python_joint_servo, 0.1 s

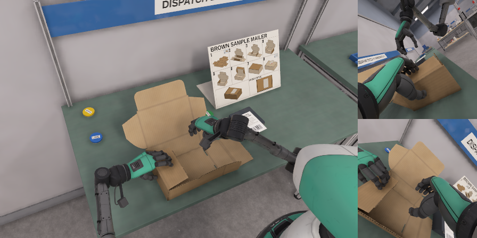R joints 41 22 -41 119 15 -101 45, 482 -61 1064, 11 0 -99, 99 3 11, 55, tips 15 12 125, 21 82 125, 4 81 126, -13 82 121, -27 84 109. L joints 47 34 -50 62 134 -76 -96, 496 82 958, -6 -67 -74, 7 73 -68, 64, tips 15 -7 124, 21 -86 126, 4 -86 125, -13 -87 121, -28 -89 109. Torso joints 340. Base. Camera 53 371 1834, 53 -41 -74, -55 -83 7
right.servo_j([0.724, 0.379, -0.708, 2.085, 0.258, -1.757, 0.784])
right.gripper.move(0.055)
right.move_thumb(0.015, 0.012, 0.125)
right.move_index(0.021, 0.082, 0.125)
right.move_middle(0.004, 0.081, 0.126)
right.move_ring(-0.013, 0.082, 0.121)
right.move_little(-0.027, 0.084, 0.109)
left.servo_j([0.826, 0.587, -0.873, 1.082, 2.345, -1.331, -1.675])
left.gripper.move(0.064)
left.move_thumb(0.015, -0.007, 0.124)
left.move_index(0.021, -0.086, 0.126)
left.move_middle(0.004, -0.086, 0.125)
left.move_ring(-0.013, -0.087, 0.121)
left.move_little(-0.028, -0.089, 0.109)
torso.move(0.340)
base.move(0.000, 0.000, 0.000)

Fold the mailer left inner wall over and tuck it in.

right.servo_j([0.788, 0.379, -0.688, 2.018, 0.262, -1.686, 0.745])
right.move_index(0.021, 0.081, 0.125)
right.move_middle(0.004, 0.082, 0.126)
left.servo_j([0.828, 0.585, -0.877, 1.079, 2.339, -1.330, -1.671])
left.gripper.move(0.063)
left.move_middle(0.004, -0.083, 0.125)
